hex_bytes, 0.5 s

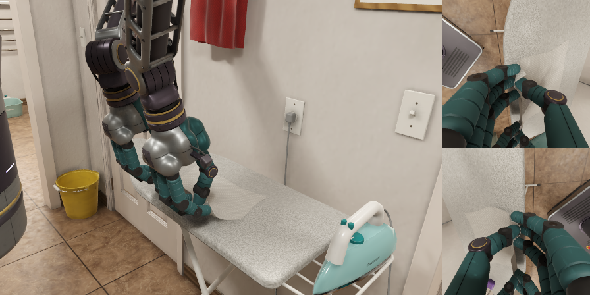R -46 461 761, 25 95 20, -73 32 -60, 0, tips 0 -6 231, 37 0 232, 0 20 236, -37 1 233. L -181 462 919, 23 95 21, 73 -31 61, 0, tips 0 11 232, 37 -3 232, 0 -14 237, -37 -1 232. Camera 1427, 1 38 92, 100 -4 0

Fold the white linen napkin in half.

9C35F43A864F869A65FF88008008008008008008008008008008008005DABD642E9B7780A62FFF800800800800800800800800800800800800
